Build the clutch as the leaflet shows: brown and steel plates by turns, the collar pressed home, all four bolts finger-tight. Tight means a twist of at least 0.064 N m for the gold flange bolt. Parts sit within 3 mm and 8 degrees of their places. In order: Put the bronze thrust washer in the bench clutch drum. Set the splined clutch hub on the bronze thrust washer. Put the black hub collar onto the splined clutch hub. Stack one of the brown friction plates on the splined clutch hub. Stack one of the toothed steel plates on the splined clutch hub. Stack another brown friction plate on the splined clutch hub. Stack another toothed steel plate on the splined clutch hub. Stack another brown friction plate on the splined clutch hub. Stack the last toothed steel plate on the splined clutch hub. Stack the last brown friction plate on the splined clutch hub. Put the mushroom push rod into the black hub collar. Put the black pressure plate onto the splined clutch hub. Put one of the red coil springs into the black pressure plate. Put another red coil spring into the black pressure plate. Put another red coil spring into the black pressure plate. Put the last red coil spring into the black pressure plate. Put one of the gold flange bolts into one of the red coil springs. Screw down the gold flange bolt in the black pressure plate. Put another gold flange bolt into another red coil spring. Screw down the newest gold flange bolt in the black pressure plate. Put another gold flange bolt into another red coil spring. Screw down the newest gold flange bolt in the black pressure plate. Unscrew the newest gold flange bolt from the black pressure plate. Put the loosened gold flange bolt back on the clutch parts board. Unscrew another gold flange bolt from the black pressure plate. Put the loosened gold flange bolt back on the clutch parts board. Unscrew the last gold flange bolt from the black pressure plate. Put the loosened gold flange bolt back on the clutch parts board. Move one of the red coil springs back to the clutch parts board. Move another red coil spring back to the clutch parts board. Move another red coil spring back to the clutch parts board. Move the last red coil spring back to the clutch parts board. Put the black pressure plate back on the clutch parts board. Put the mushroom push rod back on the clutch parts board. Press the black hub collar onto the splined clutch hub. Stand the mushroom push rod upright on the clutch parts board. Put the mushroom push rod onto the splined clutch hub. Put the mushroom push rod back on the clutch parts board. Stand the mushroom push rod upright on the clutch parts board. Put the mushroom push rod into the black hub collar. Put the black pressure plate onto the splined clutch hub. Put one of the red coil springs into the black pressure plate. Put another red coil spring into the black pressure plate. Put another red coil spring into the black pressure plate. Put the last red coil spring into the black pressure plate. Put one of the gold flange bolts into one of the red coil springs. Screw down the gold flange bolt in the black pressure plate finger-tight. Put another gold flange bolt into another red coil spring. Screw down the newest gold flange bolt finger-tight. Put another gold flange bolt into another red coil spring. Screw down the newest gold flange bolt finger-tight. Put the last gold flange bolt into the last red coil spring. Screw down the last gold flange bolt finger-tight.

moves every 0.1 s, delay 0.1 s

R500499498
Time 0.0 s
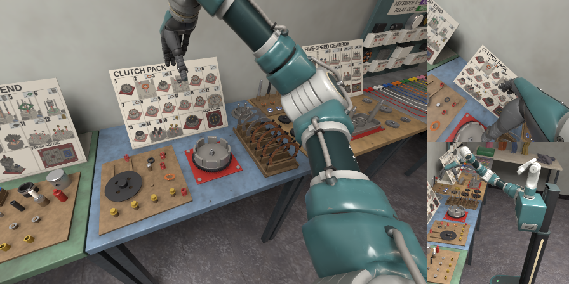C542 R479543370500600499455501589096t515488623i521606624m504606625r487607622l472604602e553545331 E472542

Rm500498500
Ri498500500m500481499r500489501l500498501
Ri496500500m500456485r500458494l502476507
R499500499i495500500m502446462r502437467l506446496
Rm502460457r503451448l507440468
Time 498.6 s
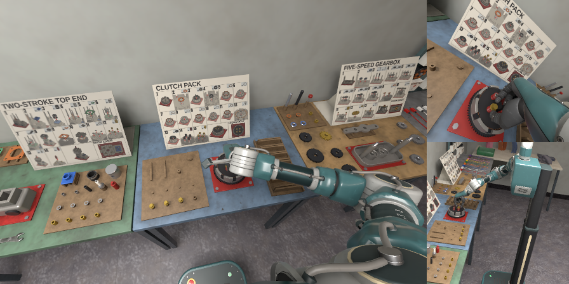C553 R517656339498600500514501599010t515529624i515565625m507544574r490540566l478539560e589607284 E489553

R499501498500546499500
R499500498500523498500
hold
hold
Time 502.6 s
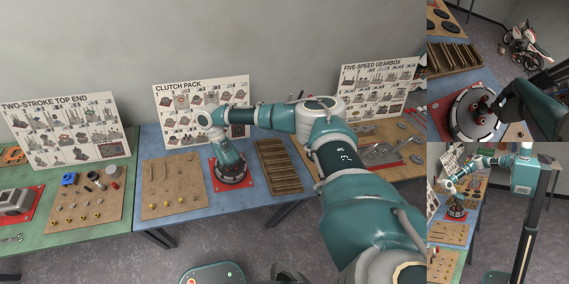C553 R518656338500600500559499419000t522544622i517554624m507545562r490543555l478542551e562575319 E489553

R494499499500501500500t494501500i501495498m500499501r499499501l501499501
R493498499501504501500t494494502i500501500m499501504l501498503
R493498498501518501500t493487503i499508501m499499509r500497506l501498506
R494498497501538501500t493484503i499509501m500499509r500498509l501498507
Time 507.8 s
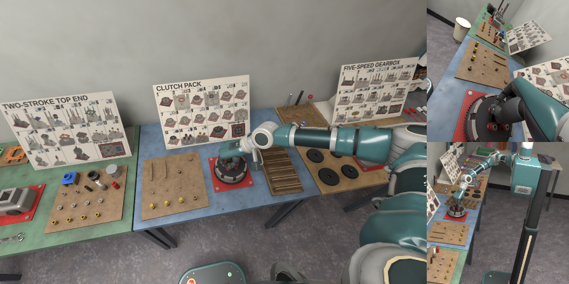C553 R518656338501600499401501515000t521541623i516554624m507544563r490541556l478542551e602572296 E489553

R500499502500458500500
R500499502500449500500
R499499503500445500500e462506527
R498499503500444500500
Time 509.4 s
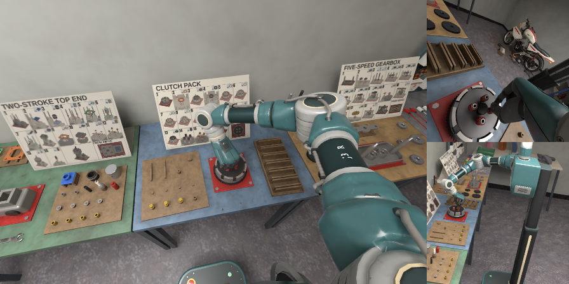C553 R518656338501600500558499419000t522545621i516554624m507545563r490543556l478542551e562573319 E489553

R493499498501526501500t492483503i499509501e506503498
R494499498500543501500t490480504m500500502r500500503e516506494
R495500498500552501500t488480504m500500502l500500502e526507490
R499500498500554501500t495492501m500500502r500500502e534506486
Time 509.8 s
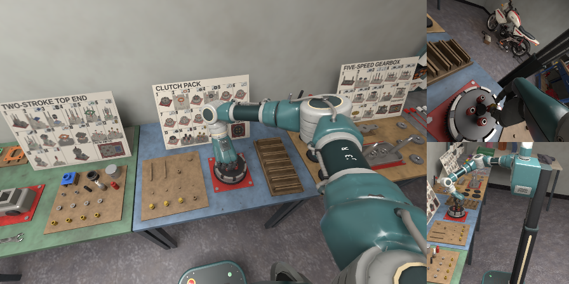C553 R517655338500600500526500403007t516531624i515563625m506543571r490540563l479540557e565574318 E489553

R501499498500554501500t501502500m500500502r500500502l500500502
R501499498500554501500t503505500
R499499498500555501500m500500501e541499478
R498499498500555501500
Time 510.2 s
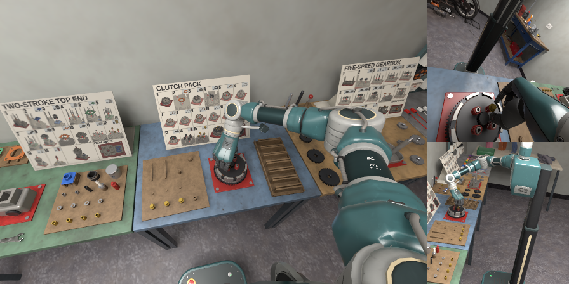C553 R517656338500600500441500419011t514528625i515564626m506543574r490540565l479540559e585576308 E489553

R498498499500554501500
R499499499500553501500e534493475
R499498499500545501500
R499499498500537501500e517485489
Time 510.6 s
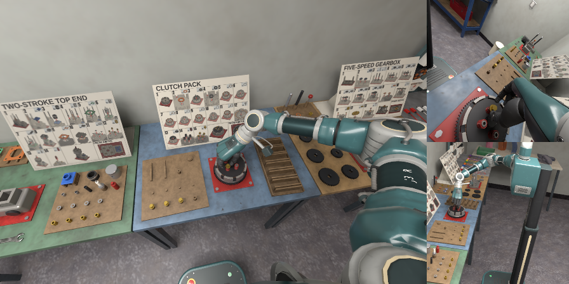C553 R517656338501600500401501484010t515529625i515564626m506543574r490540566l479540559e599573299 E489553

R499499499501533500500
R499499499501530500500
R498499498500527501500e506492496
R499499498500525501500
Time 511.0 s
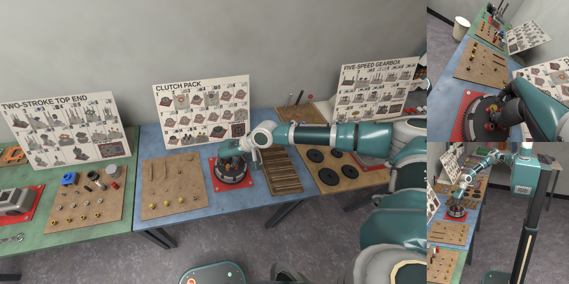C553 R517655338501600500403501526010t515529625i515564626m506543574r490540566l479540559e602568297 E489553

R498499498500524501500
R498500498500526500500
R499500499500532500500
R499499500501537500500
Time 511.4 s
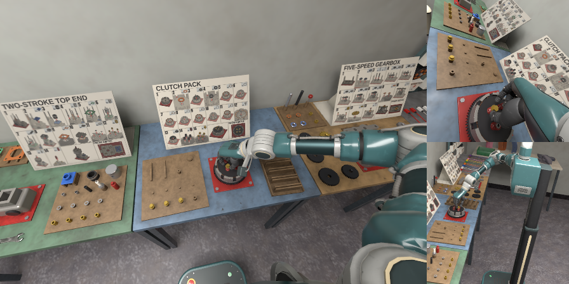C553 R517656338500600499423501564010t515529625i515564626m506543574r490540566l479540559e604574292 E489553

R499499500501541500500e493524497
R499499500501548500500
R499499501501553500500
R499500500500554500500e468531514
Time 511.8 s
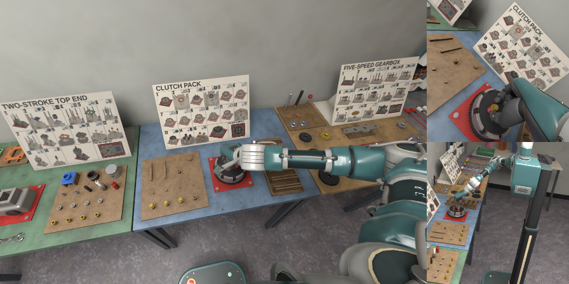C553 R517655338499600500478500598010t515529625i515564626m506543574r490540566l479540559e598586293 E489553

R499501499500554500500
R499501499500554499500
R499501498500544499500e463524510
R498500497500523499500
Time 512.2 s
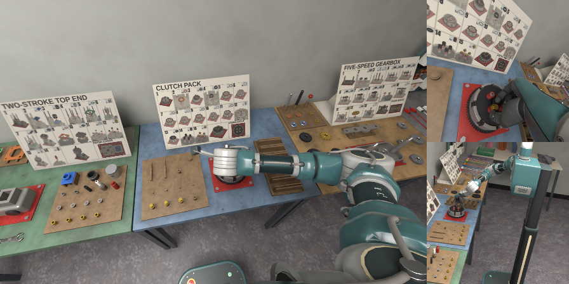C553 R517655338499600500554500584010t515529625i515564626m506543574r490540566l479540559e583598298 E489553

R499500498
hold
hold
hold
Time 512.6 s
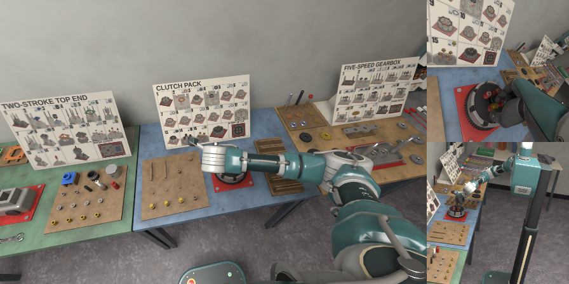C553 R517656338499600501563500577010t515529625i515564626m506543574r490540566l479540559e581599299 E489553

hold
hold
R499500499
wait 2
R501499500499499500500t500504499i500497500
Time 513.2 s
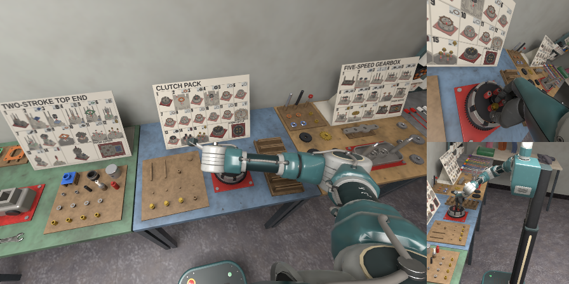C553 R517656338500600500563500578010t515529625i515564626m506543574r490540566l479540559e581599299 E489553

R503499500499498499500t500507499i500494500
R502499500500496499500
R500499499500492500500t501504500i501494500
R499499499500482500500t501500500i501497499
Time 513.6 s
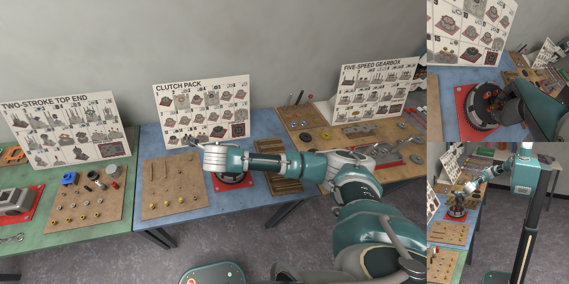C553 R518656339500600499558500582003t515534625i516559626m506543574r490540566l479540559e583598298 E489553

R500500499500471500500t501505499i501494498m500500499
R500500499500458500500t501509497i501491497m500500497r500500497l500500498e534474490
R499499498500449500500t500512496i501489496
R499499498500445500500m500500497r500500497l501500497
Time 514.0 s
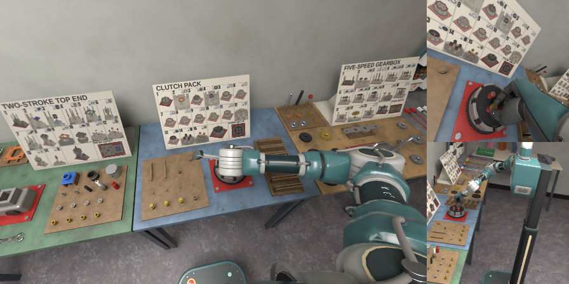C553 R518656339501600499503501600000t517535624i516558626m506544572r490540563l479540558e595588294 E489553

R499500498500445501500i502488496m500500497r500500497e530466488
R500500498500451501500t497510497m500500497l501501498
R501500499500457500500m500500497r500500497l500500498
R501500500500461500500
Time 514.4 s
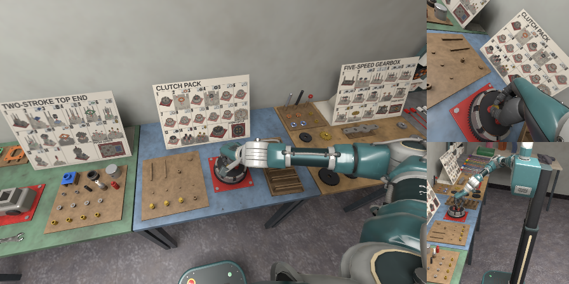C553 R517656338501600499435501576000t518537624i516556625m506544568r491540560l479540555e604576292 E489553

R501500501500468501500m500500497r499500497l500500498e499473511
R502500501499474500500t498503499i501496499m500500497r499501498l500501498
R502500501500476500500t498504499i501496499m500501498
R502500502500476500500t498505498i501495498r500502500l500501499
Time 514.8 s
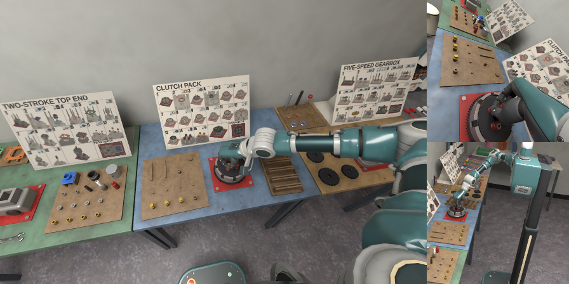C553 R517656338500600499409500543000t519539623i517553625m506544565r490541558l478541553e603566297 E489553

R502500502500475499500t497506498i501493497r500502499
R501501502500473499500t497507498i501491497m500500499e495513502
R500500502500472500500e496524498
R501500501500471500500
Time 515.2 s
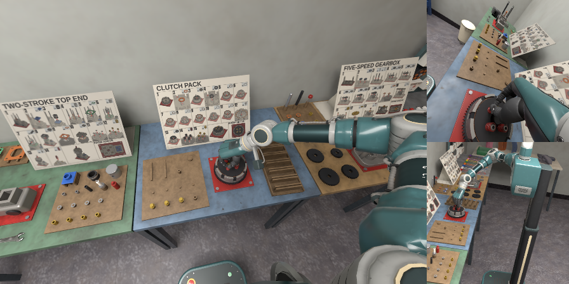C553 R518656338500600500400500505000t521542623i517553625m506545564r490543557l478541552e600569299 E489553

R501500502500464500500
R500500502500453500500
R499500502499446500500t495505498i502490496m500500499r500501499l500501499
R499500502499444499500
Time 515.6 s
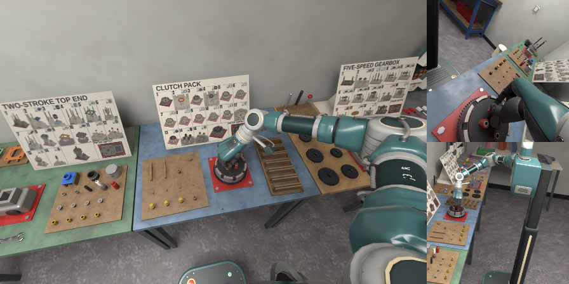C553 R518656338500600500412500452000t521544622i517553625m506545564r490543557l478541552e594574303 E489553

R499499502500444499500e456503526
R499499502500444500500
R498498502500444499500e456498521
R497498501500444499500e460491518
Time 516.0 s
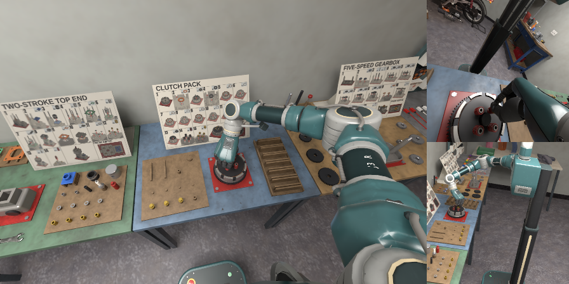C553 R518656338499600500486500401000t521544622i517553625m506545563r490543556l478542551e573576315 E489553

R497498500500444499500e463488516
R497498499500445499500t494493502i499502500m500500502r500499502l501499502
R496498499500461499500t494497502m500499511r500497510l501497508
R496498499500482499500l501497508
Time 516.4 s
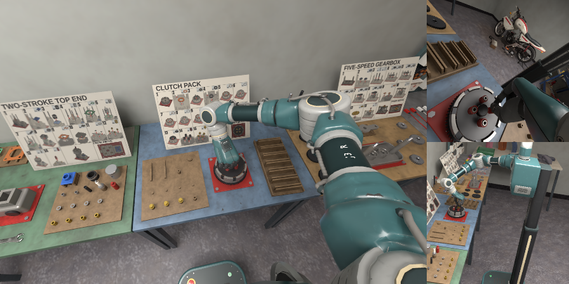C553 R518656338500600500555500417000t522544622i516556625m506544567r490542560l479541554e562572320 E489553

Rt493498502i500501500
hold
R499499499t494498500i501495499
Rt495502498i502490497m500500497r500500497l500500498
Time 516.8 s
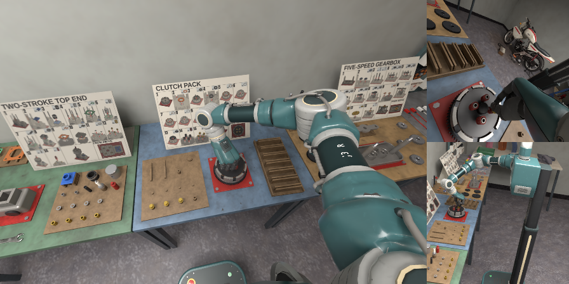C553 R519656338500600500559500419000t521546623i516557625m506544574r490540566l479539559e561571320 E489553

Rt496505498i502487496l501500497
Rt496506498m500500497r500500497
Rm500500497r500500497l501501497
Rm500500497l500500498
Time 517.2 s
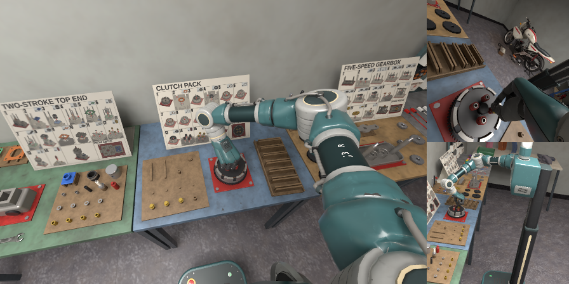C553 R519656339500600500559500419000t520545623i516555625m506544570r490540562l479539556e562571320 E489553

R496500497500503500500t496501499i501494497m500500499r500500499l500500499
R494500495500508500500t495492501i500502499m500500502r500500502l500500502
R494500496500524500500t495485502i499508500m500499504r500501504l500499503
R495499497501542501500t493484502i499509501m500499504l500500502e517506494
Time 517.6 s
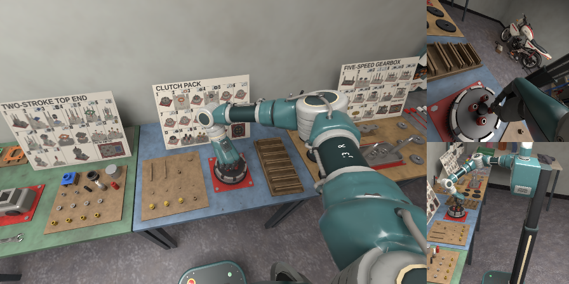C553 R518656338500600500545500411000t522543622i516557625m506543571r490540563l479539557e563573319 E489553

R496499497501552501500t491482502m500500502r500500502l500500502e526506491
R499499498500554500500t493489500m500501502r500499501e532506487
R500499498500554501500t498497500r500499501l500500502
R500499498500554501500t501502500l500500501e539503481
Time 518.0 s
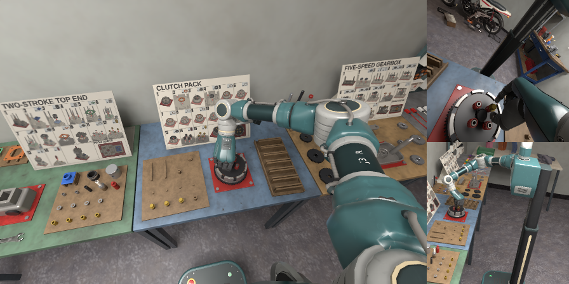C553 R517656338501600501469501405014t512525624i516564626m507544574r490540566l479539559e576575313 E489553

R500499498500554501500t502504500
R499499499500555501500t502503500e541498475
R499499499500555501500
R499499499500553501500e534491476
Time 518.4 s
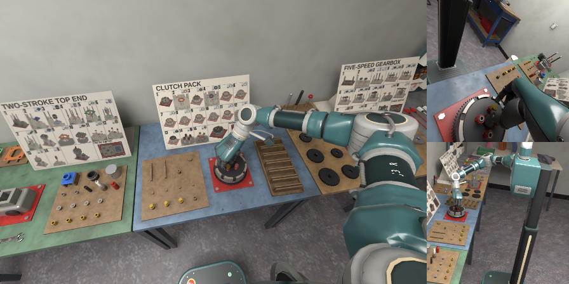C553 R517656338501600500410501456010t515529624i516564626m507544574r490540566l479539560e593574303 E489553

R498498498501545502500
R498499498501537501500e517487488
R499499499500532500500
R499499499500529501500e508485496
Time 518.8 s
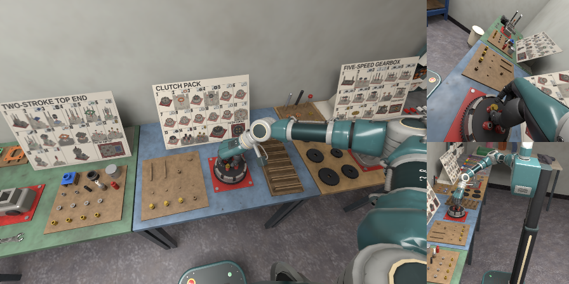C553 R517655338501600500401501514010t515529624i516564626m507544574r490540566l479539560e601568298 E489553

R499500498501527501500
R499499498500524500500
R498499497500523500500
R498500498500524500500
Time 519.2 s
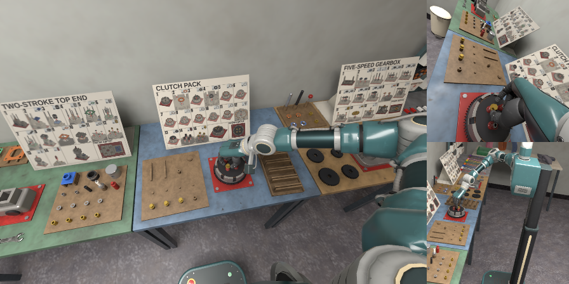C553 R517655338500600500413501548010t515529624i516564626m507544574r490540566l479539560e603567296 E489553

R499500499500529500500
R500499500501535500500
R499499500501539500500e497523494
R498499500501545501500
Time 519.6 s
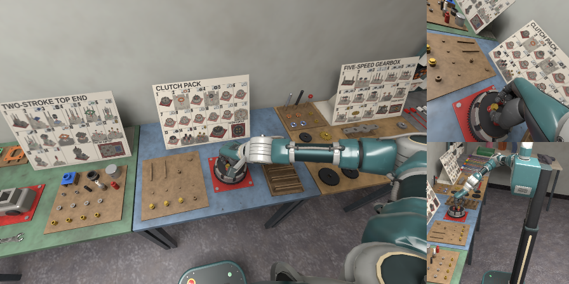C553 R517655338500600499440501580010t515529624i516564626m507544574r490540566l479539560e604575292 E489553

R498499500501551500500e480528508
R499500500501554500500
R499500500501554500500
R499501498500554500500e460531515
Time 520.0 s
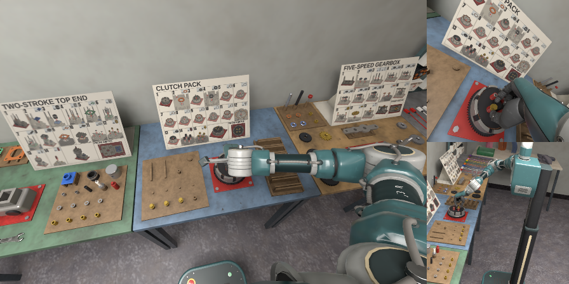C553 R517655338499600500510500599010t515529624i516564626m507544574r490540566l479539560e596587295 E489553

R499501498499550499500
R499501498499532499500
hold
R500500498500502499500
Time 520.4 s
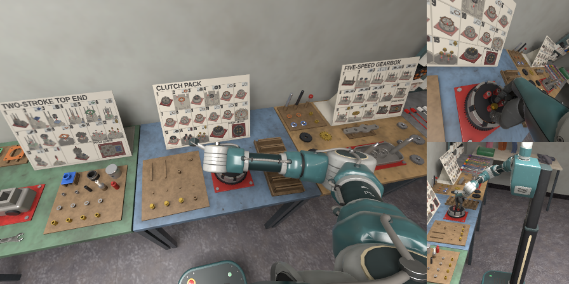C553 R518656338499600500563500578010t515529624i516564626m507544574r490540566l479539560e582598299 E489553

hold
Rt500502500i500496500
R498499500500498499500t500504500i500494500
R499499500500497499500t500504500i500493500
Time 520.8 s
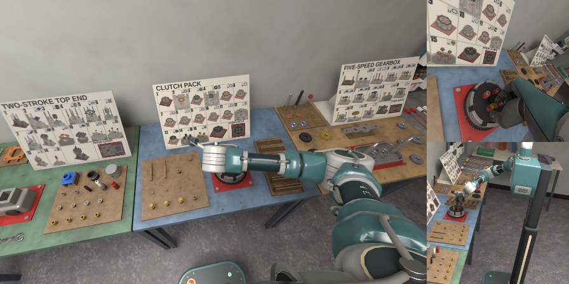C553 R518656338500600500563500578007t515531624i515562626m507544574r490540566l479539560e582598299 E489553

R500499499500496500500t500504500i500497499
R500500498500492500500t500504500i500499499
R499500498500482500500t500504500
R499499499500471499500t500501499i501495499e523481496
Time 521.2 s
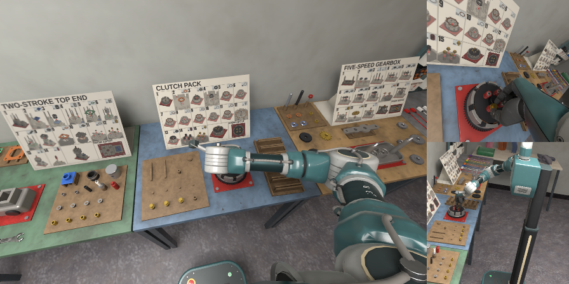C553 R518656338500600500550500586002t515535625i515560626m507544575r490540566l479539560e585596298 E489553

R500500499500459499500t501505498i502490497m500500498r500500498l500500498
R499500499500449500500t500509497i502486496m500500497r500500497l501500497
R499500498499445500500t500510497m500500497e537466485
R499499498499445500500m500500497r500500497l501501497
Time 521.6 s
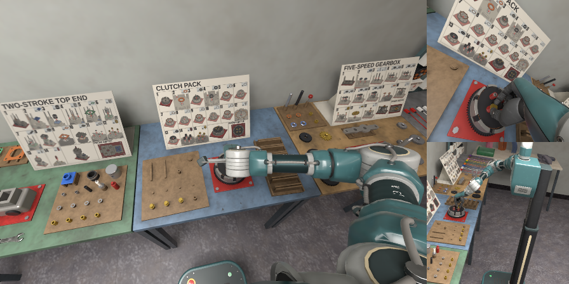C553 R517656338501600500483500599000t517536624i516557625m507544572r490540563l479539557e598584294 E489553

R500500498499450500500m500500497r500500497
R501500499500456500500i502491497m500500497r500500497l500500498
R501500499500461501500t498509497i502490496m500500497r500500497l500500498e505472506
R501500500500469501500
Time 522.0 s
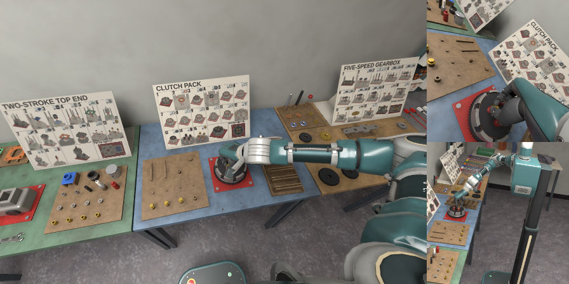C553 R517656338501600500425501566000t517540623i517552624m507544568r491540560l479540554e604572294 E489553

R501499501500476500500t499506498m500500497r500501498l500501498e494474514
R501500501500478500500m500500497l500501498
R501500502500478500500m500500497r499501498
R501500502500478499500m500500497l500501499e493493508
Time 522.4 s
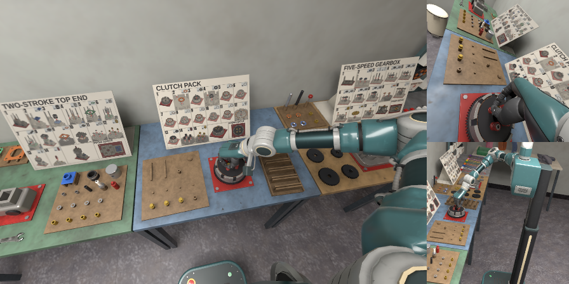C553 R517656338500600500407500536000t519540623i517552624m507544565r490541557l479541552e601562300 E489553

R501500502500476499500e498511500
R501500502500474500500i501493498m500501499r500502499l500501499e498523497
R500500502500473500500e496524498
R500500502500471500500
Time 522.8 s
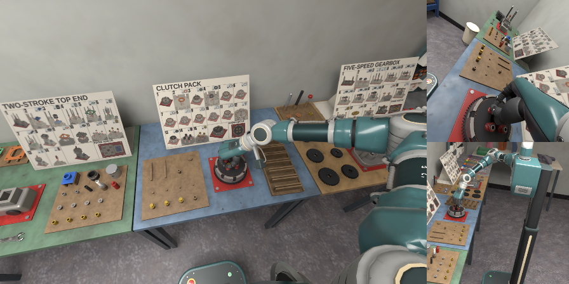C553 R517656338501600500400501500000t520541622i517552624m507545563r490542556l478542551e599569300 E489553

R500500502499461500500
R499500502499450499500t496500500i500496499m500500501l500500501
R499500502500445499500m500499502r500500502l501499502
R499499502500444500500t495501500m500499503r500499502
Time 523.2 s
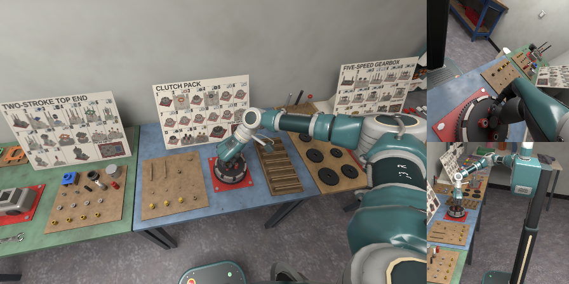C553 R517656338501600500416501445000t520542622i517553625m507545563r490543556l478542551e592574305 E489553

R498498502499444500500t496502500i501494498e455504525
R497498502499444499500t495502499i501492497
R496498501500444499500t495503499i501491497m500500499r500501499e457495520
R496498501500444499500t495503499i502490496m500500498l500501499e461489517
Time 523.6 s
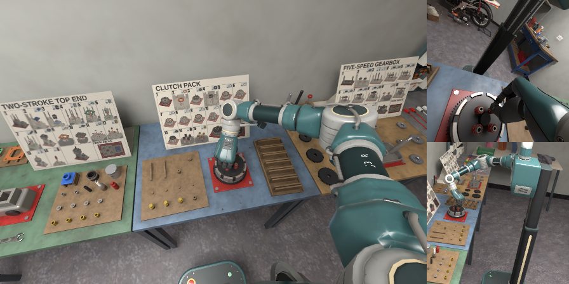C553 R518656338499600500494500400000t521543622i516553625m507544566r490542558l479541553e571575316 E489553

R496498500500444499500m500501498r500501498e465489514
R496498499500449499500m500501498e473491510
R496498499500469499500l500500499
R496498499500489499500t494502499
